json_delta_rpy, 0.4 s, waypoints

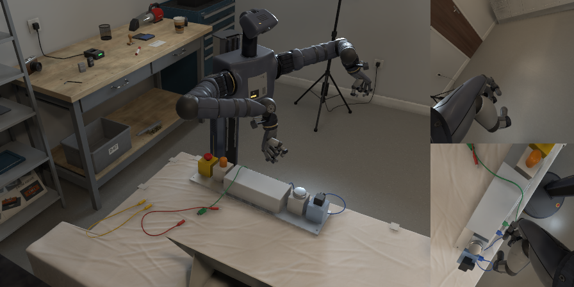R 485 -214 184, 80 15 -58, -56 -14 -82, 16, tips 17 24 106, 17 66 107, 6 43 73, -10 40 65, -21 39 59. L 445 359 267, 9 -16 -98, -32 -94 12, 16, tips 17 -25 107, 17 -69 108, 6 -43 74, -10 -40 66, -21 -39 59. Base. Camera 1279 -1197 1081, -65 52 -55, 63 78 0

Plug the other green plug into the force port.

{"right": {"position": {"x": -51.6, "y": -139.6, "z": -14.3}, "rotation": {"roll": -9.6, "pitch": 26.8, "yaw": -2.4}, "thumb": {"thumb_x": 0.0, "thumb_y": 1.4, "thumb_z": 0.6}, "index": {"index_x": -0.3, "index_y": 1.8, "index_z": 0.3}, "middle": {"middle_x": 0.0, "middle_y": 0.5, "middle_z": 1.3}, "ring": {"ring_x": -1.0, "ring_y": 0.0, "ring_z": 0.8}, "little": {"little_x": -0.1, "little_y": 0.4, "little_z": 0.1}}, "left": {"position": {"x": -0.1, "y": -0.1, "z": 0.1}, "rotation": {"roll": 0.0, "pitch": -0.1, "yaw": -0.1}, "index": {"index_x": -0.3, "index_y": -0.6, "index_z": -0.2}, "middle": {"middle_x": -0.3, "middle_y": -0.2, "middle_z": -0.1}, "ring": {"ring_x": 0.0, "ring_y": -0.1, "ring_z": -0.2}, "little": {"little_x": 0.2, "little_y": 0.0, "little_z": 0.0}}}
